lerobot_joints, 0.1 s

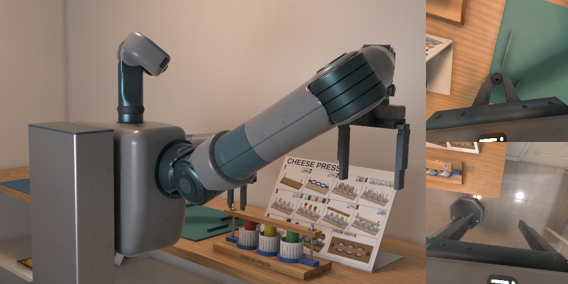R joints 17 118 4 120 -55 94 -152, 352 -482 330, 0 0 -100, 0 -100 0, 128. L joints 80 36 -78 84 -99 95 71, 688 242 49, 0 0 -100, -41 91 0, 30. Torso joints 705. Base. Camera -814 -1181 592, 69 71 -14, 72 -70 1
{"right_j1.pos": 17.2, "right_j2.pos": 118.4, "right_j3.pos": 3.9, "right_j4.pos": 120.2, "right_j5.pos": -55.2, "right_j6.pos": 94.3, "right_j7.pos": -151.9, "right_grip.pos": 100, "left_j1.pos": 79.8, "left_j2.pos": 36.0, "left_j3.pos": -77.5, "left_j4.pos": 84.4, "left_j5.pos": -99.3, "left_j6.pos": 95.3, "left_j7.pos": 71.4, "left_grip.pos": 24, "t1.pos": 705.0, "forward.pos": 0.0, "left.pos": 0.0, "turn_left.pos": 0.0}

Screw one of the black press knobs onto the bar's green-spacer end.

{"right_j1.pos": 17.2, "right_j2.pos": 118.3, "right_j3.pos": 3.9, "right_j4.pos": 120.1, "right_j5.pos": -55.2, "right_j6.pos": 94.3, "right_j7.pos": -151.9, "right_grip.pos": 100, "left_j1.pos": 83.5, "left_j2.pos": 33.6, "left_j3.pos": -76.1, "left_j4.pos": 87.1, "left_j5.pos": -96.3, "left_j6.pos": 100.2, "left_j7.pos": 79.4, "left_grip.pos": 16, "t1.pos": 705.0, "forward.pos": -0.1, "left.pos": -0.1, "turn_left.pos": 0.0}
